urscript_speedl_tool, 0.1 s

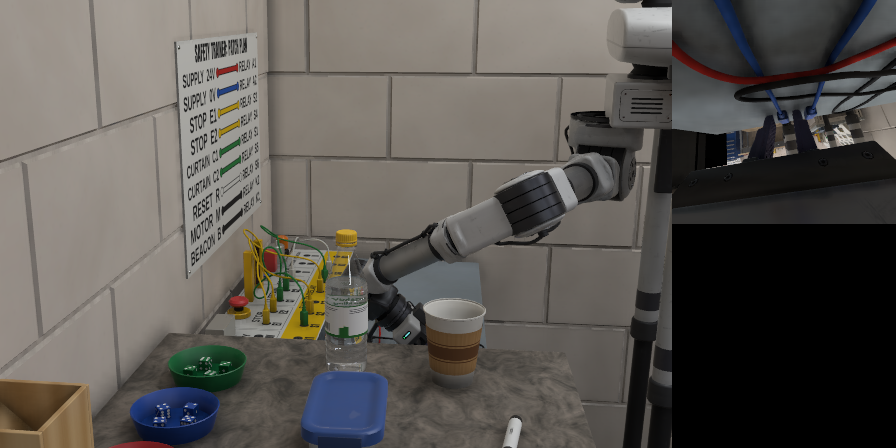R 204 625 1425, 74 67 -4, 5 0 100, 25. Base. Camera 641, 0 25 97, 100 0 0

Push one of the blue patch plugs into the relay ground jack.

speedl(in_tool([0.000, 0.000, 0.000, 0.00, 0.00, 0.00]), a=5)
rq_move(248)
set_base([0.000, 0.000, 0.00])
